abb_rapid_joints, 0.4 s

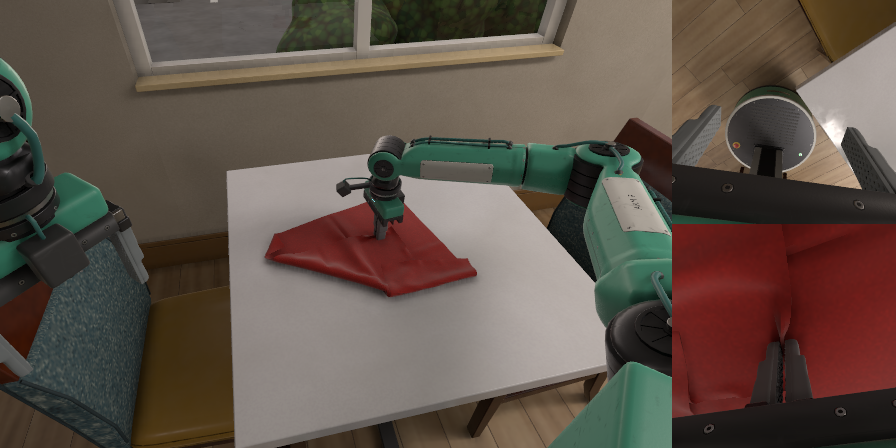R joints 66 78 -74 94 84 -82 -37, 530 -560 773, 1 0 -100, 79 -61 1, 4. L joints 121 17 -95 83 -61 97 -113, 567 17 1112, 0 0 -100, 0 -100 0, 110. Torso joints 507. Camera 242 79 1428, 40 -62 -67, -84 -54 0
T_ROB_R: MoveAbsJ [66.0,77.9,-73.7,93.7,84.2,-82.5,-37.0], vmax, fine, tool0;
T_ROB_R: g_MoveTo 3.9;
T_ROB_L: MoveAbsJ [120.8,17.0,-95.1,83.4,-61.2,97.5,-113.0], vmax, fine, tool0;
T_ROB_L: g_MoveTo 110.0;
Set_torso [506.6];

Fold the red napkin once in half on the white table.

T_ROB_R: MoveAbsJ [65.7,78.3,-73.8,94.4,84.2,-82.1,-36.6], vmax, fine, tool0;
T_ROB_R: g_MoveTo 0.0;
